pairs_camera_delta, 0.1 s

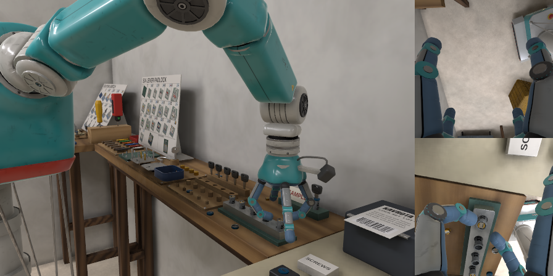R 135 152 631, 1 99 16, -100 0 5, 27, tips 0 -20 111, 93 0 111, 0 20 111, -95 0 110. L -712 -164 1263, 0 98 18, 96 5 -26, 126, tips 0 73 123, 73 0 123, 0 -73 123, -73 0 123. Base. Camera 294, 0 -98 -18

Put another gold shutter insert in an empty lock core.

R: position x=+0 y=+0 z=+0 grip=-1 thumb thumb_x=+0 thumb_y=+0 thumb_z=+0 index index_x=+3 index_y=+0 index_z=-3 middle middle_x=+0 middle_y=+1 middle_z=+0 ring ring_x=-2 ring_y=+0 ring_z=-3 | L: position x=+0 y=+0 z=+0 thumb thumb_x=+0 thumb_y=+0 thumb_z=+0 index index_x=+0 index_y=+0 index_z=-1 | base forward=+0 left=+0 turn_left=+0.0
